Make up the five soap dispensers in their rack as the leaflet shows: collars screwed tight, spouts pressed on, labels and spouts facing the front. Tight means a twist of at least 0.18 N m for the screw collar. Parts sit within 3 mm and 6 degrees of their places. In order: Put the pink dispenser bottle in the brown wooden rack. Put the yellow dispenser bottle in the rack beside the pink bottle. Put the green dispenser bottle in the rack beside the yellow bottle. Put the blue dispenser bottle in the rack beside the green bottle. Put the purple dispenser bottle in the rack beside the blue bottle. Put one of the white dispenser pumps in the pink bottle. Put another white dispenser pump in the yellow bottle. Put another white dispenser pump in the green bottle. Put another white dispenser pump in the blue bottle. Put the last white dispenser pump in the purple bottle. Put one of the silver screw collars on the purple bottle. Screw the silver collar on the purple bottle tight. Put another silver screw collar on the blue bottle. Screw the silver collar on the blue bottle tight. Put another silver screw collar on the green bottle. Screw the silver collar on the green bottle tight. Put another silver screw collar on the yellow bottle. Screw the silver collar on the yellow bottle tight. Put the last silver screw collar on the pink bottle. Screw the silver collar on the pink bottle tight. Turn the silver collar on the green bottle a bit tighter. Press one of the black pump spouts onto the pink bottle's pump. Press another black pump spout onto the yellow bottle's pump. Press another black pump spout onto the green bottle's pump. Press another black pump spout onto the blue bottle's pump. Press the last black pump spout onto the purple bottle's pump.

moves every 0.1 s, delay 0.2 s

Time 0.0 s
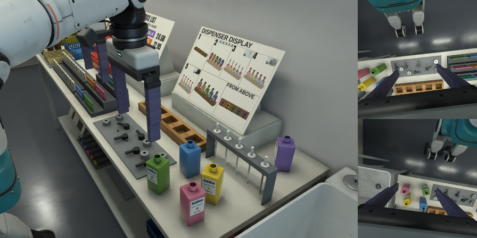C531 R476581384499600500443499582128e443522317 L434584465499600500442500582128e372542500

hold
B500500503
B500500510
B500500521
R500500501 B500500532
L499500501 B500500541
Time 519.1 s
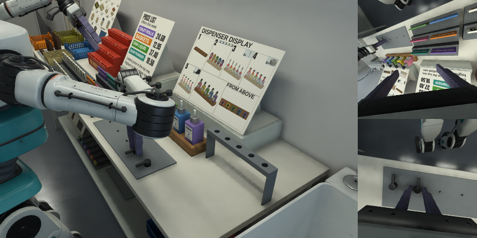C531 R461651454499600500445499584036e485575383 L412589560558578478468548582128e303560554

R500500500500500500464
hold
hold
hold
hold
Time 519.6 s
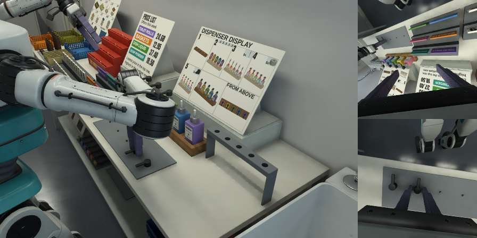C531 R461651454499600500445499584024e485575383 L412589560558578478468548582128e303560554

hold
R500493500
R500485500
R501476500
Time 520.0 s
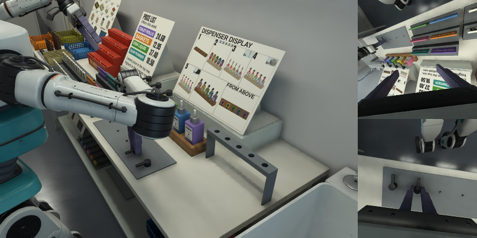C531 R461650454499600500445499584023e485575383 L412589560558578478468548582128e303560554

R503469502
R509468506
R517471510
R522473513
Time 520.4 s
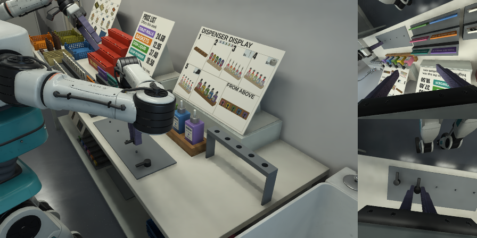C531 R463638455499600501445499584023e486571383 L412589560558578478468548582128e303560554

R523473515
R524473515
R524474515
R524475515501501499500
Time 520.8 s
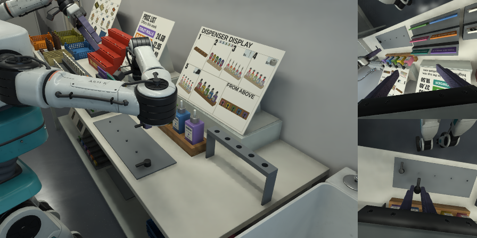C531 R473625461499600500445499584023e487567387 L412589560558578478467548582128e303560554

R524475515
R526476515
R527478516
R528483519e501490521
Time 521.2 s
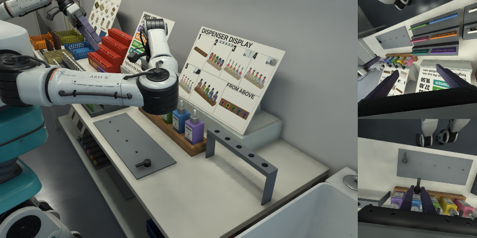C531 R484614468499600501446499584023e488564394 L412589560558578478467548582128e303560554

R529490521500501499500e500491523 Le500497500
R528497520
R524502517
R515506511
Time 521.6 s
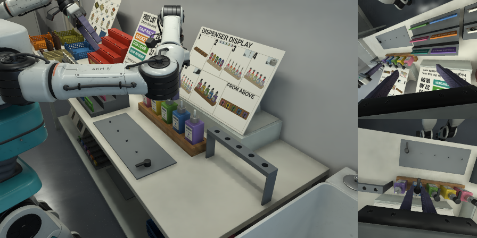C531 R497609477499600500446499584023e488561404 L412589560558578478467548582128e303559554

R506509504
R502507500
hold
R500501500
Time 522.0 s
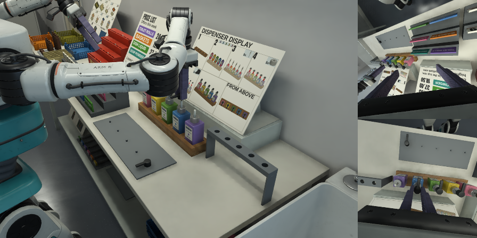C531 R501612479500600501446499584023e488562406 L412589560558578478468548582128e303559554

hold
hold
R499501501
R499502501499500501500
R500503501
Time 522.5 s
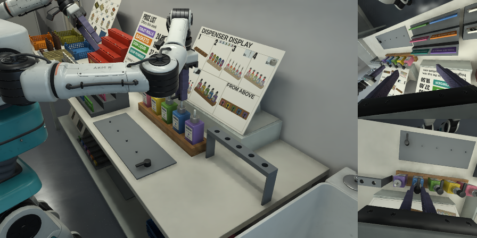C531 R501612480500600501446499584023e488562407 L412589560558578478468548582128e303559554

R501504501
R500504500
R500504500
R500504500
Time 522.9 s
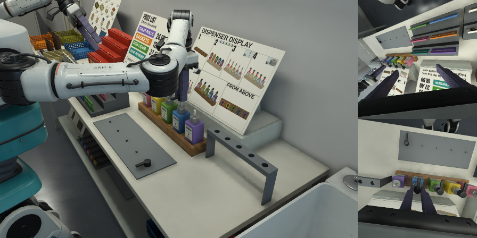C531 R501614480499600500446499584023e488562407 L412589560558578478468548582128e303559554

R500504500
R500504500
R500504500
R500504500
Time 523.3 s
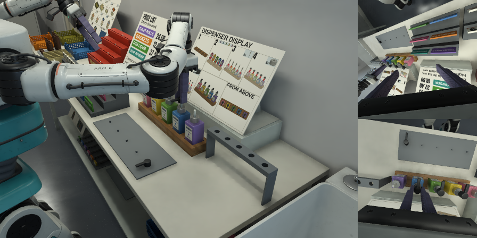C531 R501616480499600500446499584023e488563407 L412589560558578478468548582128e303559554

R500503500
R500500500
hold
hold
hold
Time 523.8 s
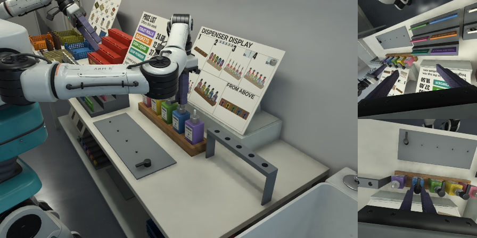C531 R501616480499600500447499584023e488563407 L412589560558578478468548582128e303559554

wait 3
R500501500
R500504500
R500507500
R500509500
hold
hold
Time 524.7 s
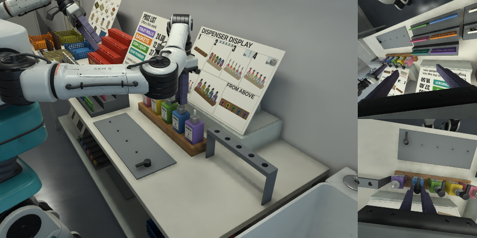C531 R501616480499600500447499584023e488564407 L411589559558578478468548582128e303559554

hold
R500508500
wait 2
R500502500
R500503500
R500502500
R499500500
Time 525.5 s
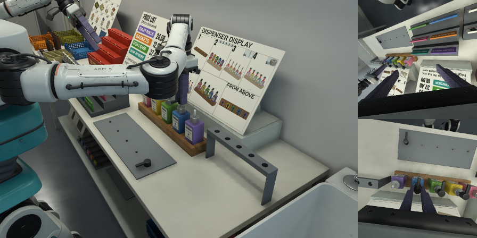C531 R501616480499600500446499584023e488564407 L412589560558578478468548582128e303559554

R500498500
R500497500
R500497500
hold
hold
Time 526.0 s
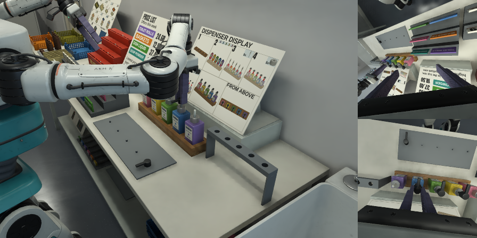C531 R501616480499600500446499584023e488563407 L412589560558578478468548582128e303559554

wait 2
R500501500
R500502500
R500502500
R500502500
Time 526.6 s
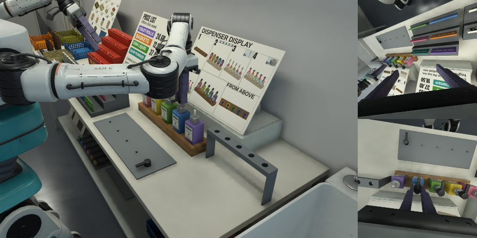C531 R501616480499600500446499584023e488563407 L412589560558578478468548582128e303559554

R500502500
hold
hold
R500502500500500500515
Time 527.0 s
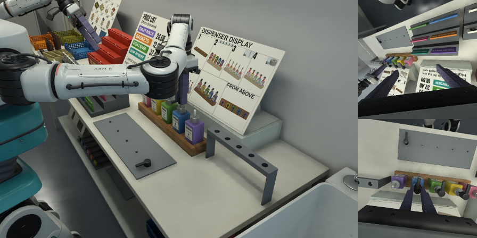C531 R501616480499600500446499584023e488564407 L412589560558578478468548582128e303559554

hold
hold
R500501500
hold
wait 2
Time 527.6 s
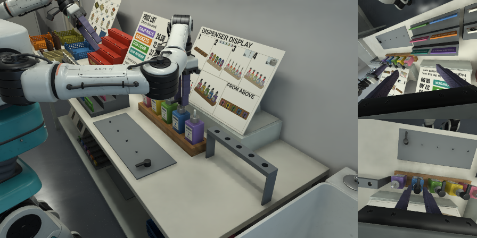C531 R501617480499600500446499584038e488564407 L412589560558578478468548582128e303559554

hold
R500493500
R499486499
R495482493
R489482485
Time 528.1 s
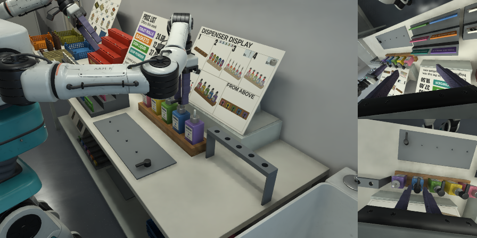C531 R500613480499600500446499584038e488563407 L412589560558578478468548582128e303559554

R483490476
R479499469
R478507467500501500500
R478513468
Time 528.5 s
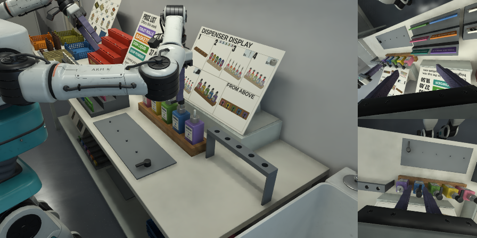C531 R494609470500600500446499584038e488562397 L412589560558578477468548582128e303559554

R479518469
R481522471
R482524472
R483525473
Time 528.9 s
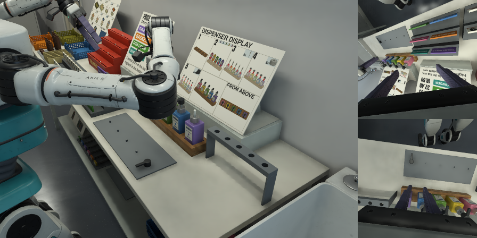C531 R485617456500600501447499585038e486564382 L412589560558578477468548582128e303559554

R483526473
R483526473
R483527474
R485529477
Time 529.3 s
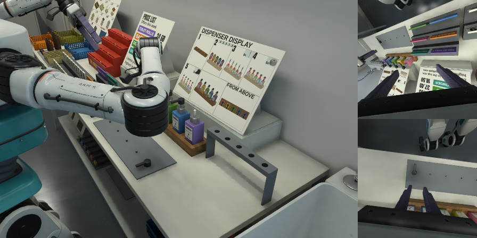C531 R477628444500600500447499585038e481566369 L412589560558578477468548582128e303559554

R490530484
R495529492
R498523497
R500515500
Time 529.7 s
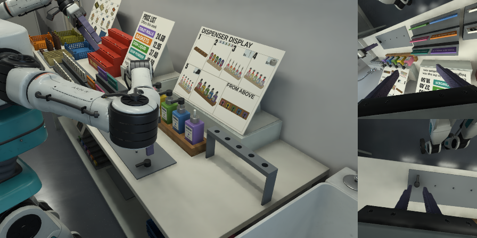C531 R472642437499600500447499585038e478566362 L412589560558578478468548582128e303559554

R500507500
hold
R500500500
hold
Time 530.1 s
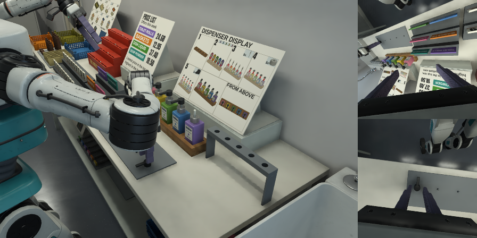C531 R472645437499600500447499585038e478567362 L412589560558578478468548582128e303559554

hold
R500502500
R501504501
R501506501500500500503
R501506500
R501505500500499500500
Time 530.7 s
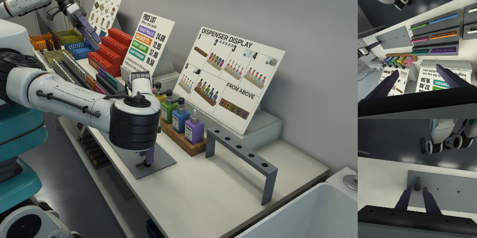C531 R472647437499600500447499585038e478568363 L412589560558578478468548582128e303559554

R500505500500499500496
R500506500
R500506500
R500505500500499500505
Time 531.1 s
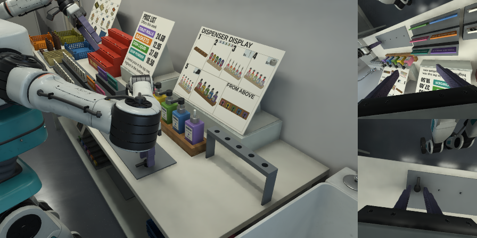C531 R473649437499600500446499584041e478568363 L412589560558578478468548582128e303559554

R501505500
R501504500
hold
hold
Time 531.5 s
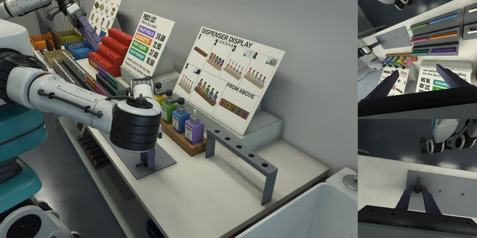C531 R473652437499600500446499584036e479569363 L412589560558578478468548582128e303559554

R500500500500500500464
hold
hold
hold
